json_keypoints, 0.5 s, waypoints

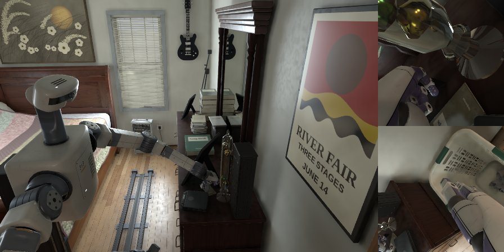R 422 -169 1130, 30 94 -17, 57 -32 -76, 30, tips 55 104 74, 27 143 97, 4 153 102, -18 145 98, -40 123 85. L 671 392 908, -10 33 -94, -96 -29 0, 36, tips 15 -11 112, 15 -82 113, 7 -43 75, -10 -40 67, -21 -39 59. Base. Camera 450 -763 1852, 8 91 -41, 100 -9 -1
{"right": {"points": [386.2, -281.7, 1151.0, 408.4, -161.2, 1148.9, 436.5, -177.2, 1111.3], "thumb": [55.2, 103.7, 73.9], "index": [26.9, 143.4, 97.2], "middle": [3.9, 153.0, 101.6], "ring": [-17.8, 144.9, 97.7], "little": [-40.1, 123.0, 85.3]}, "left": {"points": [682.5, 352.8, 1020.6, 643.6, 384.0, 907.9, 697.6, 400.6, 908.0], "thumb": [15.1, -11.5, 112.4], "index": [15.3, -82.4, 113.0], "middle": [6.6, -43.5, 74.6], "ring": [-9.8, -40.3, 66.6], "little": [-21.3, -39.1, 59.4]}, "base": [0.0, 0.0, 0.000]}

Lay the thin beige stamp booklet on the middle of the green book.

{"right": {"points": [385.8, -281.7, 1151.1, 408.0, -161.2, 1149.1, 436.1, -177.3, 1111.5], "thumb": [56.1, 103.6, 74.4], "index": [26.8, 142.6, 97.4], "ring": [-17.7, 144.4, 97.9], "little": [-39.3, 122.7, 85.1]}, "left": {"points": [681.8, 350.2, 1018.4, 639.6, 380.4, 905.6, 700.1, 399.3, 905.9], "thumb": [15.2, -6.5, 120.4], "index": [15.3, -87.4, 121.0], "middle": [6.6, -43.5, 74.1], "ring": [-9.9, -39.8, 66.0], "little": [-20.2, -39.8, 59.6]}}
